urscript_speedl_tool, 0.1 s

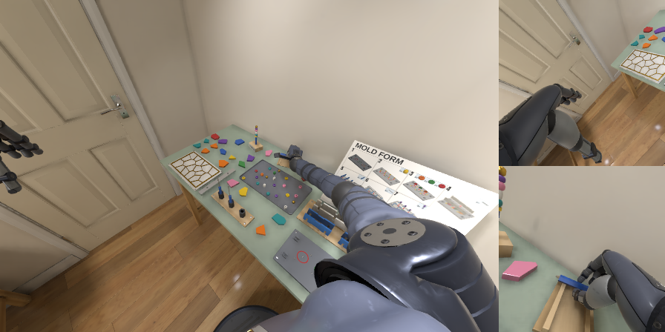R 229 637 766, -9 82 56, 35 -50 79, 4, tips 15 33 124, 15 61 126, 6 43 75, -10 40 66, -21 39 59. L -441 224 235, 0 100 0, 51 0 -86, 96, tips 15 12 123, 21 -106 124, 4 -106 125, -13 -107 122, -28 -104 102. Base. Head -31 44. Camera 663, 0 69 73, 100 0 0

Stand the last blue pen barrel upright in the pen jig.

speedl(in_tool([0.000, 0.000, 0.000, 0.00, 0.00, 0.00]), a=5) # right
rq_move(255) # right
set_thumb([-0.001, 0.015, 0.000]) # right
set_index([0.000, 0.000, 0.000]) # right
set_middle([0.000, 0.000, 0.000]) # right
set_ring([0.000, 0.000, 0.000]) # right
set_little([0.000, 0.000, 0.000]) # right
speedl(in_tool([0.000, 0.000, 0.000, 0.00, 0.00, 0.00]), a=5) # left
rq_move(0) # left
set_thumb([0.000, 0.000, 0.000]) # left
set_index([0.000, 0.000, 0.000]) # left
set_middle([0.000, 0.000, 0.000]) # left
set_ring([0.000, 0.000, 0.000]) # left
set_little([0.000, 0.000, 0.000]) # left
set_base([0.000, 0.000, 0.00])
set_head([0.00, 0.00])
